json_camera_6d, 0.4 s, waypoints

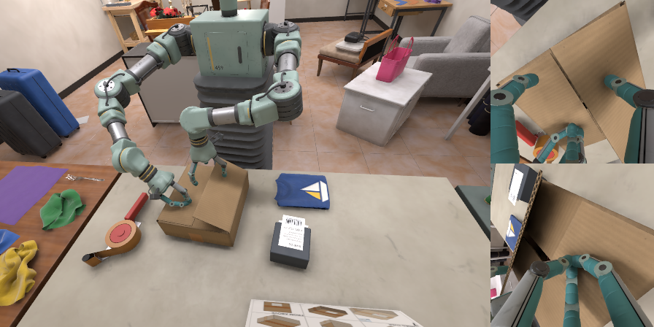R -212 135 793, 68 62 40, -69 36 62, 0, tips 0 -6 147, 5 2 146, -6 2 146. L -140 34 834, 8 71 70, 97 10 -21, 109, tips 0 61 146, 55 -31 147, -55 -32 147. Base. Camera 1561, -7 -70 -71
{"right": {"position": [-0.212, 0.135, 0.793], "rotation": [-0.242, 0.700, -0.671, -0.693, 0.359, 0.625], "gripper": 0.000, "thumb": [0.000, -0.006, 0.147], "index": [0.005, 0.002, 0.146], "middle": [-0.006, 0.002, 0.146]}, "left": {"position": [-0.140, 0.034, 0.834], "rotation": [0.212, -0.703, 0.679, 0.974, 0.095, -0.206], "gripper": 0.109, "thumb": [0.000, 0.061, 0.146], "index": [0.055, -0.031, 0.147], "middle": [-0.055, -0.032, 0.147]}, "base": [0.000, 0.000, 0.000]}

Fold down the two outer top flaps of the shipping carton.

{"right": {"position": [-0.211, 0.140, 0.798], "rotation": [-0.241, 0.702, -0.670, -0.697, 0.355, 0.623], "gripper": 0.040, "thumb": [0.000, 0.022, 0.127], "index": [-0.027, -0.016, 0.116], "middle": [0.026, -0.015, 0.117]}, "left": {"position": [-0.139, 0.052, 0.852], "rotation": [0.213, -0.704, 0.678, 0.975, 0.103, -0.199], "gripper": 0.109, "thumb": [0.000, 0.062, 0.147], "index": [0.055, -0.031, 0.146], "middle": [-0.055, -0.032, 0.147]}, "base": [0.000, 0.000, 0.000]}
